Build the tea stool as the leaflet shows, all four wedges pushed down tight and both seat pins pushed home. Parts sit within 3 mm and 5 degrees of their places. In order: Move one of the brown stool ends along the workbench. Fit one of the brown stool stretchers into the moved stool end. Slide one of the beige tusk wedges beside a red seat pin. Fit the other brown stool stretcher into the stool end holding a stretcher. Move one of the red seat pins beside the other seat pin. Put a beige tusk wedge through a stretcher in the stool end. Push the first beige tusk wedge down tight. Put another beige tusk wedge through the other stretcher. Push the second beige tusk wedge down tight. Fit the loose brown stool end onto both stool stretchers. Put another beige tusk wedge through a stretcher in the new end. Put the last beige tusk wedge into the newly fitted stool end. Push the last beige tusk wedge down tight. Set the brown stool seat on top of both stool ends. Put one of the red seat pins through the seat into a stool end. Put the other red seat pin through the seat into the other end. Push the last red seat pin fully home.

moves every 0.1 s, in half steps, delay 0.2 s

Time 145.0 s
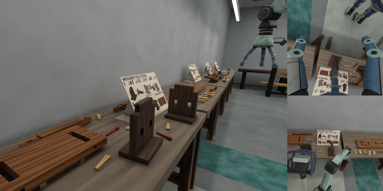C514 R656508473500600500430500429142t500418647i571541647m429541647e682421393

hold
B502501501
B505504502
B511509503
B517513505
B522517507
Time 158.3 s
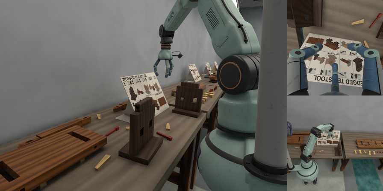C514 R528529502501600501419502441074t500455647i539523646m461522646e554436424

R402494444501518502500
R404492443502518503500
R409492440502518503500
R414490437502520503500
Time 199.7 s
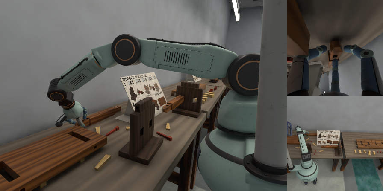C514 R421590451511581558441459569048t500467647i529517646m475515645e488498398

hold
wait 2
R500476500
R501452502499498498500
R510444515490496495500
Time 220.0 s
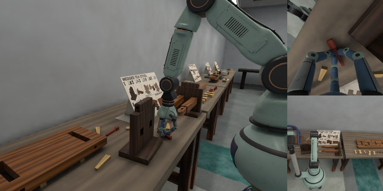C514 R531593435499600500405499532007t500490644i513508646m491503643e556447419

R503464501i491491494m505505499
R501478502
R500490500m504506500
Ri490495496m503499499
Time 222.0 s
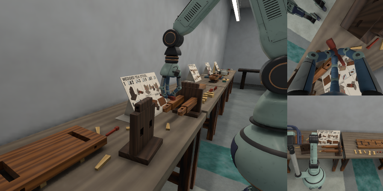C514 R529544436499600500411499546007t500490644i514508646m492503643e585425402

R434490505500550500500t500503499i491493495m504502499
R433500503500550500500m503502499
R432512499500552500500i491494496
R436526496501552502500i492494496
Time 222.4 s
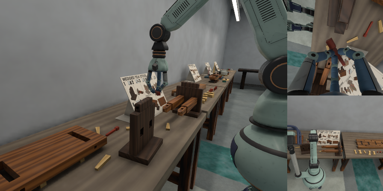C514 R515541438500600500435500576007t500490644i514508646m492503643e576429404

R436542494501550502500t500502499
R436560494499550503500t500501499i493495496m502503500
R440574491499550503500t500501500
R442586488501548502500t500501500i494495497m501503501
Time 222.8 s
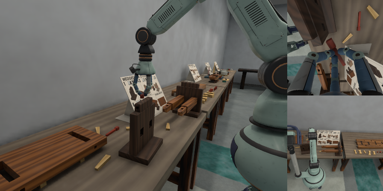C514 R500548437501600501469500595007t500490645i514508646m492503643e563438408

R446594483501544502500i493495497m502503500
R452600481501542502500t500501499
R458600479501542502500i494496497m501503500
R463598476499542503500t500499500i495496498m500503501
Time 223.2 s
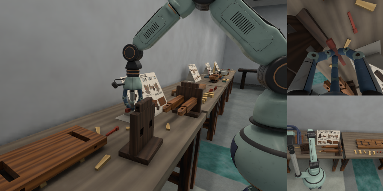C514 R489565434501600501501499600008t500490645i515508647m491504644e551448410

R473588480499534503500i496496498m499503501
R485572488501520502500t500501500i494496497m501502500
R497554495501510502500m503501499
R501540497i493497497
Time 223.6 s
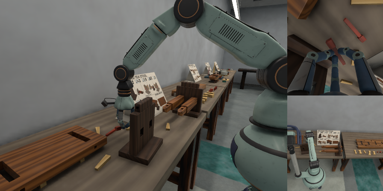C514 R481588429501600500532499595010t500489645i515508647m490505645e538465411

R500526500
Ri494497497
Rt500501500i495498498m502500500
R502500499501500502500
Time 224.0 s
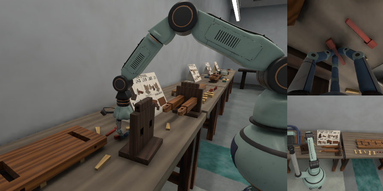C514 R480595429501600500535499594010t500489645i515508647m490505645e536469411

Rm501501500
R500500500t500499500i496498499m500501500
Ri498499499
Rt500501500i500499500m501500500
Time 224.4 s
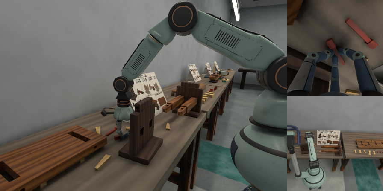C514 R481595429500600501535499594010t500489646i515508647m490505645e536469411

Rt500498500i502501500m499501500
Rt500496500i504502500m496502500
Rt500487500i509505499m490506500
Rt500484501i511507499m486509501
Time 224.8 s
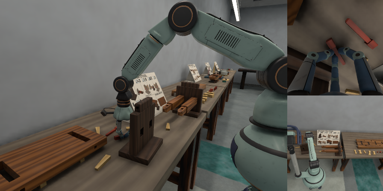C514 R481595429500600501535499594012t500488646i516509647m489505645e536469411

Rt500487501i508505500
hold
Rt500497500i501500500
Rm498501500
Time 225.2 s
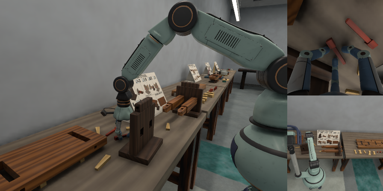C514 R481595429500600501535499594041t500472647i526515647m476514646e536469411

hold
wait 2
R502474499
R503450493500496500500
R497440481502486496500
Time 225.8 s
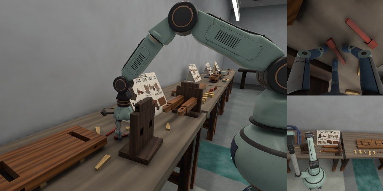C514 R481593429500600501535499594044t500470646i526515647m474515646e537467411

R490446466503478491500
R485460455504472488500
R483476452504468488500
R483480452505468490500
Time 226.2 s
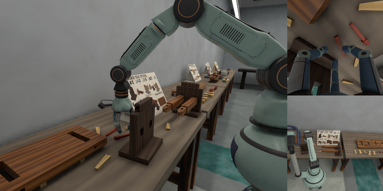C514 R479582422505600504520496598044t500470646i526515647m474515646e538461405

R486478452507468488500
R487480451508468487500
R486486452510468489500
R486492452510468489500
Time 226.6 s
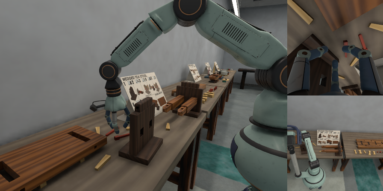C514 R476577412512599511494490599044t500470646i526515647m474515646e536462397

R487496454510468489500i499500500
R487498454510468489500t500503499i495498498m504497499
R489500450511470488500t500502500i498499500m502499500
R490506447512470490500t500503499i496498499m504498499
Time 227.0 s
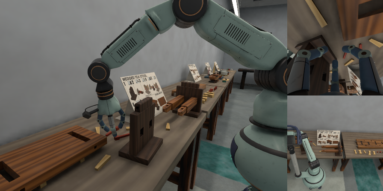C514 R473576403515597520472485595044t500470646i526515647m474515646e534464391

R488512448512470490500t500499501i501501501m499501501
R489516450512468490500t500500501m500500501
R489518450513470491500
R490524454515474493500i501500500
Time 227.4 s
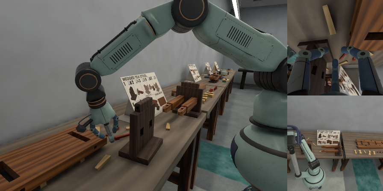C514 R470578391517592535447479582040t500472647i524514646m476514647e530471379

R491534460511478495500
R494538476505486497500
R496532491
R499518498500500500500
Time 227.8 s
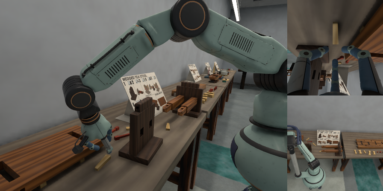C514 R468584382515588544433476570040t500472647i524514646m476514647e527479371

R500506500
hold
hold
R500520500
R500538500
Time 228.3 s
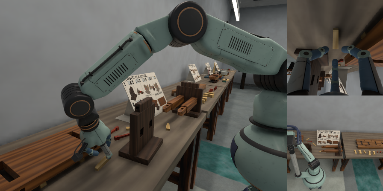C514 R468587382515588544433476570039t500472647i524514646m476514647e527481370

R498538501
R498528501
R500516500
R500506500
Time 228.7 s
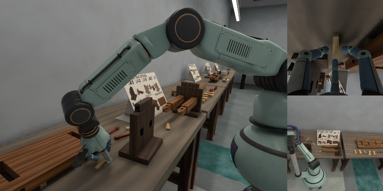C514 R468593382515588544433476570039t500472647i524514646m476514647e525486370

Rt500512500i490495500m511494500
hold
R498504489t500511500i490494500m511494499
R498502471i496497500
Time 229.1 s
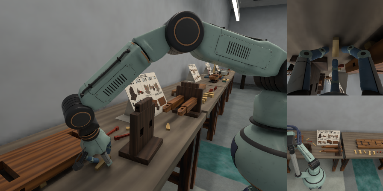C514 R468594382515588544433476570036t500475647i523513646m477513647e525487370

R497500459t500501499i498498499
R496500460t500504497i495495496m505497497
R498500475t500508496i491493494m508495495
R500498488t500506497i494495496m505497497
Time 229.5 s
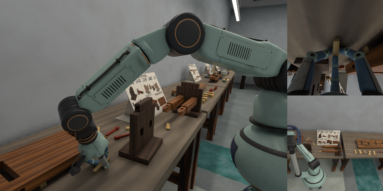C514 R467595376515588544433476570016t500484647i516510647m488507646e525489366

R501500497i494495497
Ri494494497m500500501
Ri494493497
hold
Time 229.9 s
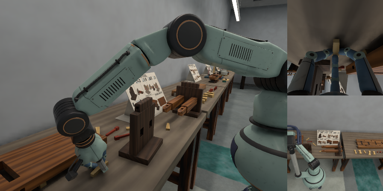C514 R467595373515588544433476570012t500485646i515510646m492505644e525489365

Rt500506498i494492496
Rt500503499i497496498
Rt500501500i500501500m500501500
Rt500498500i502502500m498501500
Rt500496500i503502500m496502500
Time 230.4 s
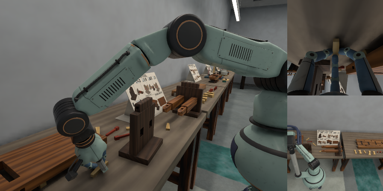C514 R467595373515588544433476570012t500485646i515510646m492505644e525489365

Rt500489499i509504499m487507501
Rt500489500i509504500m487508502
Rt500490500i506502500m488507502
Rt500492501
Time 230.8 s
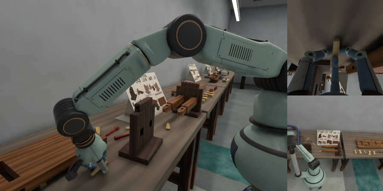C514 R467595373515588544433476570025t500479646i520513646m486508644e525489365

Rm496502501
Rt500494502i502499501
hold
Rt500499500i498498499m503498499
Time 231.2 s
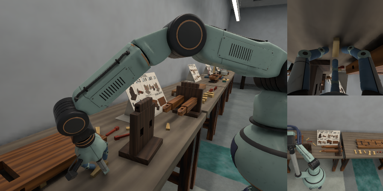C514 R467594373515588544433476570039t500472646i524514646m476514646e525489365

Rt500504499i493496497m507496497
Rt500506499i491495497m509495497
Rt500499501i502501501m497502501
R498486501t500496502
R497460499
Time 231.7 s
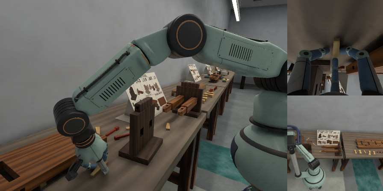C514 R467595373515588544433476570027t500476645i518510644m482510644e525489365

R487444509500496507500t500498501
R469440525498490518500
R453438542496484527500
R443436551496478531500
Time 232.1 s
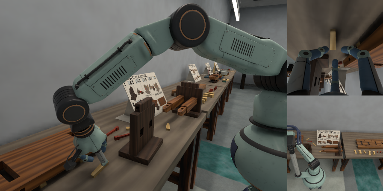C514 R463584376507589544432472568039t500472647i523514646m476514646e528480367

R440428555496474534500
R446420552494470535500
R451416546495468537500
R454418539495466537500
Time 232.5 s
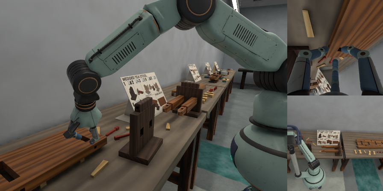C514 R450568387477589539429457556040t500472647i524514646m476514646e534464376

R459430529494464535500
R461442521493462533500
R467462507492460529500
R475482495489456524500
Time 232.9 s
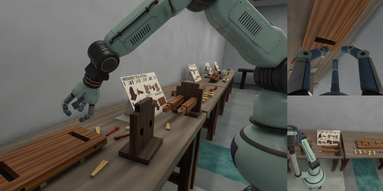C514 R439552394445580525430440539040t500472647i524514646m476514646e543451384

R489504483488460515500
R497514485490472507500
R500512493495486503500
hold
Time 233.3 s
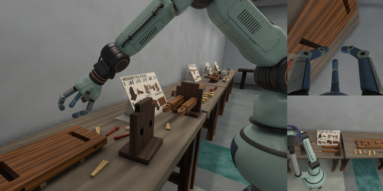C514 R436551391432573502429434524040t500472647i524514646m476514646e545450390

hold
hold
R495516496495488503500
R492530491489476509500
R496538486485472507500
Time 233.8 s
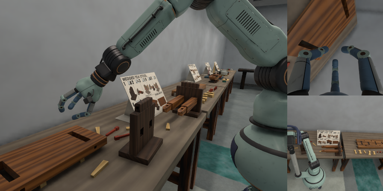C514 R436552390431573499429433522040t500472647i524514646m476514646e544451391

R509540480482470502500
R536552474481468489500
R558560472481470479500
R566560476485474474500
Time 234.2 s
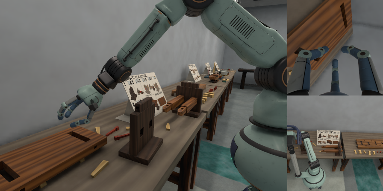C514 R437561386432570476427434514040t500472647i524514646m476514646e540457396

R567554485489476472500
R569552493490476470500
R574552500493478471500
R572548501493482471500
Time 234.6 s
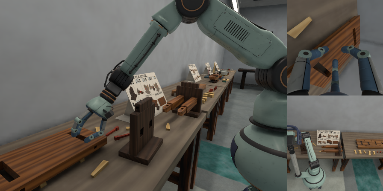C514 R451574381454577457413450505040t500472647i524514646m476514646e537461400

R565540498493484474500
R547528498494488483500
R526514500495492489500
R512506500498496494500
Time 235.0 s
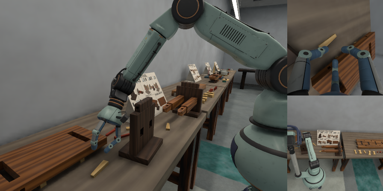C514 R467584380475581448405468495040t500472647i524514646m476514646e536465403

R503502501
hold
hold
hold
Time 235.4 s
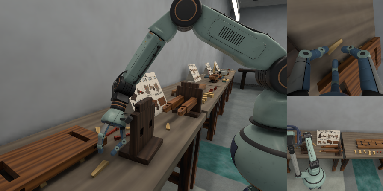C514 R469585380479582446405471493040t500472647i524514646m476514646e535466404

R495516496
R490534492
R492538491
R496534491
R497526492
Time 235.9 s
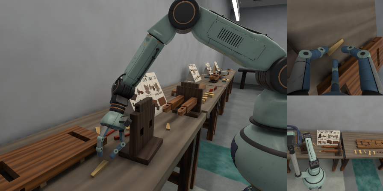C514 R468590379479582446404471493040t500472647i524514646m476514646e533470403

R497520495
R498512497
hold
Rt500505500i495497500m504497500
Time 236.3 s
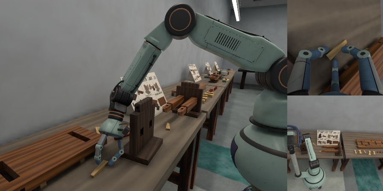C514 R467594378479582446404471493039t500473646i524514646m476514646e531473403

Rt500511500i490494500m510494500
Rt500511500i490494500
Rt500501500i498499499m502499499
Rt500503498i495497497m505496497
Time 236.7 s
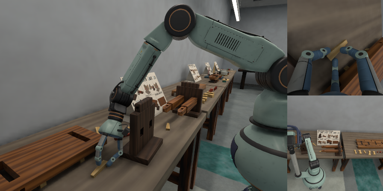C514 R467595378479582446404471493022t500482646i517509647m482511647e531474403

Rt500504497i494497496m507494495
Rt500502499i497498499m503497499
Rt500502499
R500496500
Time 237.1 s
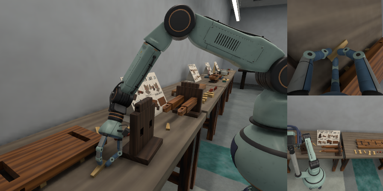C514 R467595378479582446405471493018t500482645i512507644m484510645e531474403

R501486502m502496499
R503474501
R503460501
R502450499
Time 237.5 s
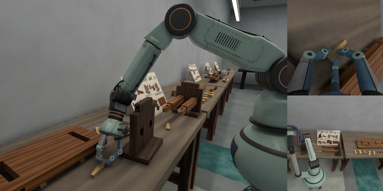C514 R467592378479582446405471493019t500482646i512507644m483510646e532471403

R502456499
R500468500
R498484501
hold
